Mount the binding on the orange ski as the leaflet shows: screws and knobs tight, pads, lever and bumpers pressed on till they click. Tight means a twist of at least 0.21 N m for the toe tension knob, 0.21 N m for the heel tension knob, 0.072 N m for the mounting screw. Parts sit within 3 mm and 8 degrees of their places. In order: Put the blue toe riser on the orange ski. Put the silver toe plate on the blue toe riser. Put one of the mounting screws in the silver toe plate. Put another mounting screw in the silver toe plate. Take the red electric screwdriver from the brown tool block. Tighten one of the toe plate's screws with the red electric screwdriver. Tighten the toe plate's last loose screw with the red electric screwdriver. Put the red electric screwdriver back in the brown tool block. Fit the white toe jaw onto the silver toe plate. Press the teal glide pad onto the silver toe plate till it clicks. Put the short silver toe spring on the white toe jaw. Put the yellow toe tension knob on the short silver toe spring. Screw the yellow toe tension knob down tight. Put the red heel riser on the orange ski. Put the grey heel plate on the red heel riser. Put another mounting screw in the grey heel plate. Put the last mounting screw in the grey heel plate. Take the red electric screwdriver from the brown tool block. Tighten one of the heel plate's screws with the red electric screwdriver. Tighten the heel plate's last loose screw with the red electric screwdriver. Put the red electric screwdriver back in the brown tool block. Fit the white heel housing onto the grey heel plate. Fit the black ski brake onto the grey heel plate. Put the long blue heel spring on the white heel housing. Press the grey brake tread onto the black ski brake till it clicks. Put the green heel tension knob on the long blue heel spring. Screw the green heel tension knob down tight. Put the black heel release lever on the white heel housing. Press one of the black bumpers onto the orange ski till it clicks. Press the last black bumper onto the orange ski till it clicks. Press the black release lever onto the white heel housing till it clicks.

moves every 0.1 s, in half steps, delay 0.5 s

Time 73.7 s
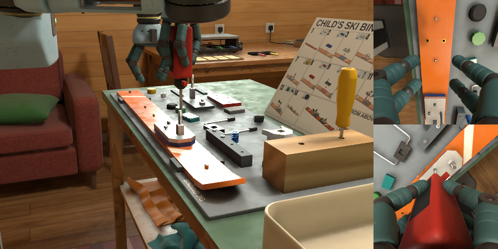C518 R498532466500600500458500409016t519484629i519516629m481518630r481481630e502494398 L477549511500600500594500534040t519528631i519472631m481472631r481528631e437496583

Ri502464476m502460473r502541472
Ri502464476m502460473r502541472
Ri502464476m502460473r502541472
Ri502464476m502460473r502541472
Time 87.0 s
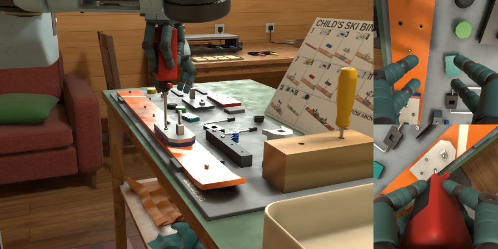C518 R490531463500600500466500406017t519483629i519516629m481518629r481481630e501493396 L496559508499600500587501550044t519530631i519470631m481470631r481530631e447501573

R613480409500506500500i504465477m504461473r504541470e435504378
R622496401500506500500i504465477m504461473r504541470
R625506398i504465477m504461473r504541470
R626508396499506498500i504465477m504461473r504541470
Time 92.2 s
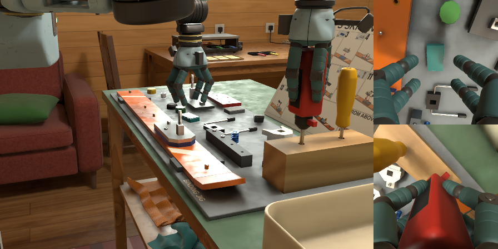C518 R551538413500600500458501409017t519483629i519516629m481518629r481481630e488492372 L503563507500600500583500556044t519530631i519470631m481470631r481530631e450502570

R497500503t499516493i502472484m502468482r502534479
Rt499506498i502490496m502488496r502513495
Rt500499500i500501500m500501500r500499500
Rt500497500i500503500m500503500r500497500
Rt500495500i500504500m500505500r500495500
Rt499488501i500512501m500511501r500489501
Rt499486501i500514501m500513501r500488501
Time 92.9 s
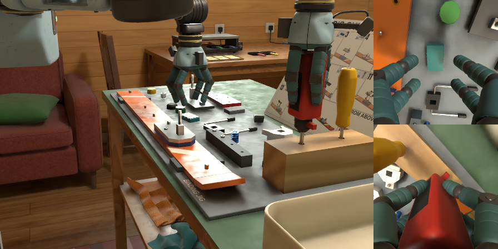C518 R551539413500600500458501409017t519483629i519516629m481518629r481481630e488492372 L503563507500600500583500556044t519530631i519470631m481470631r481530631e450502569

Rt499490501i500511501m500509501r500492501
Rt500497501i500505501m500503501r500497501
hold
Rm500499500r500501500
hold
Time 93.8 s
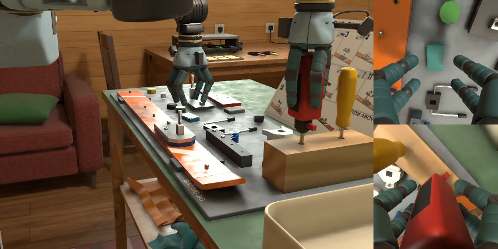C518 R551539413500600500458501409047t519469631i519532631m481531631r481468631e488492372 L503563507500600500583500556044t519530631i519470631m481470631r481530631e450502569

R496442505
R496406505
R496378507500502500500t500494500i500505500m500506500r500494500
R497366522499508502500t500486500i500514500m500514500r500486500
R496372547499514502500i500513500
R499418592499530502500
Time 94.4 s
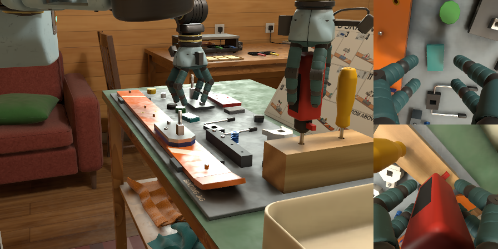C518 R551537413501600500458501409047t519469631i519532631m481531631r481469631e488492372 L503563507500600500583500556044t519530631i519470631m481470631r481530631e450502569

R500472630499542502500
R500522657500552500500e537498570
R501550668500556500500 L497502503
R501564670500558500500
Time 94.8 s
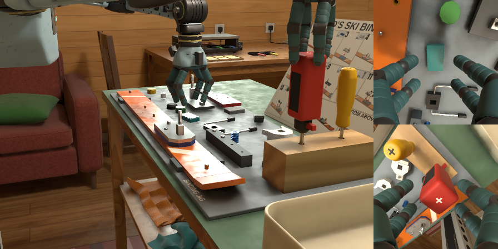C518 R551519414501600501456501410062t519461632i519538631m481538631r481462631e490487375 L503563507500600500583500556044t519530631i519470631m481470631r481530631e450502569

R501572668500558500500
R500586652501552498500
R500604632501546498500
R500618596501534498500
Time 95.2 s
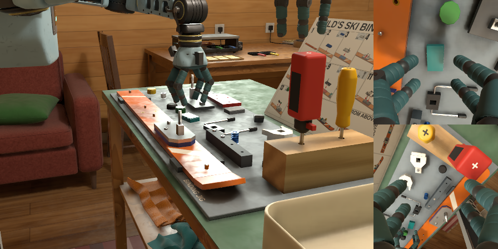C518 R552515436500600500435500424073t519455631i519545631m481544631r481455631e498483391 L503563507500600500583500556044t519530631i519470631m481470631r481530631e450502569

R500632563502522499500
R498640533
R497640516
R496626505
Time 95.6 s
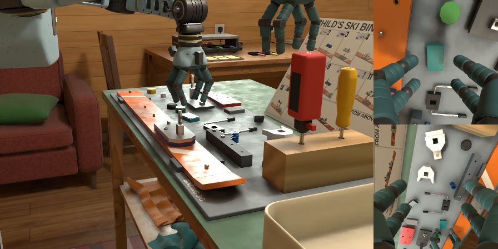C518 R552527460499600499416499446074t519455631i519545631m481545631r481455631e503486407 L503563507500600500583500556044t519530631i519470631m481470631r481530631e450502569

R498604501501500498500
R498568501
R498538501
hold
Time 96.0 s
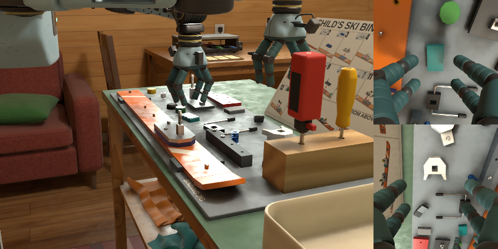C518 R553544467499600500411499454074t519455631i519545631m481545631r481455631e504493412 L503563507500600500583500556044t519530631i519470631m481470631r481530631e450502569

hold
hold
hold
hold
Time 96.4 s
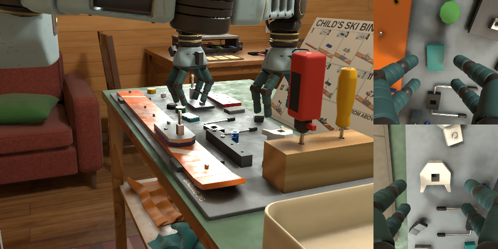C518 R553560467500600500411500454074t519455631i519545631m481545631r481455631e504500412 L503563507500600500583500556044t519530631i519470631m481470631r481530631e450502569

hold
hold
R500502500
hold
hold
R498500501
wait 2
R497516503
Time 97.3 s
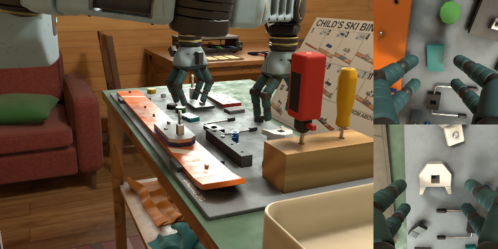C518 R553560467500600500411500454074t519455631i519545631m481545631r481455631e504501412 L503563507500600500583500556044t519530631i519470631m481470631r481530631e450502569

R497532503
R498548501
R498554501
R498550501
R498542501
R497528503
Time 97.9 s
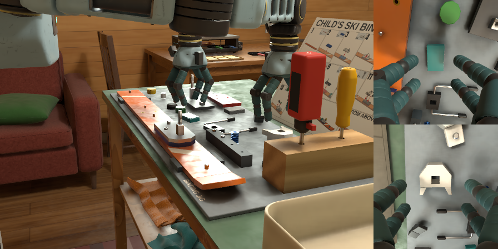C518 R553561467500600500411500454074t519455631i519545631m481545631r481455631e504501412 L503563507500600500583500556044t519530631i519470631m481470631r481530631e450502569

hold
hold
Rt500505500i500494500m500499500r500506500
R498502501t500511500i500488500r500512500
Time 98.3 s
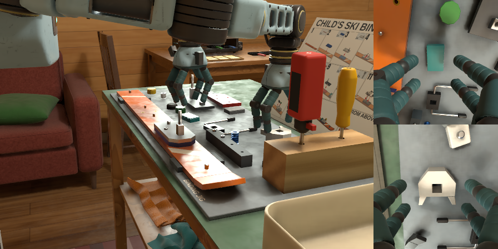C518 R553569467500600500411500454074t519455631i519545631m481545631r481455631e503504413 L503563507500600500583500556044t519530631i519470631m481470631r481530631e450502569

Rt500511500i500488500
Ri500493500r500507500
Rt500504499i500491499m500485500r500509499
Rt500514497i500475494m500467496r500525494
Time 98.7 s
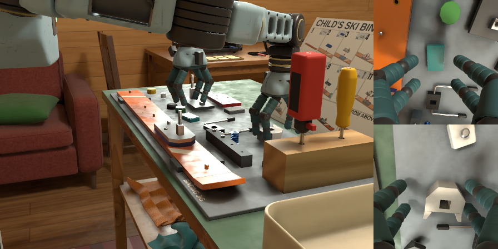C518 R553571467500600500411500454074t519455631i519545631m481546631r481455631e503505413 L503563507500600500583500556044t519530631i519470631m481470631r481530631e450502569

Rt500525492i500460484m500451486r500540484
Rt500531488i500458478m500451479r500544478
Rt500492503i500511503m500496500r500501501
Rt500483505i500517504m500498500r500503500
